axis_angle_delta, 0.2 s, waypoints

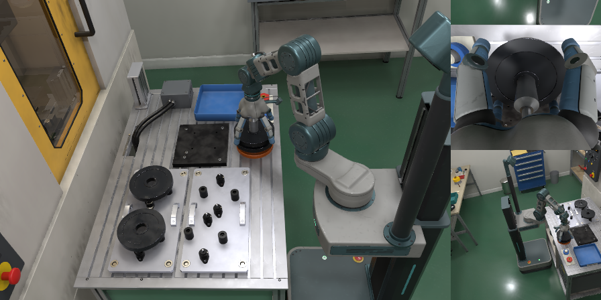R 379 -335 85, 0 0 -100, 69 72 0, 160, tips 0 -95 157, 95 0 157, 0 95 157, -95 0 157. Base. Camera 304 899 1203, 11 -70 -70, -99 -7 -9

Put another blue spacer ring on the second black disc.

position: 0.0 0.0 1.2; rotation: -0.60 0.01 0.80 0.5; thumb: 0.0 0.0 0.0; index: 0.1 0.0 0.0; middle: 0.0 0.1 -0.1; ring: 0.0 0.0 0.0
base: 0.0 0.0 0.0
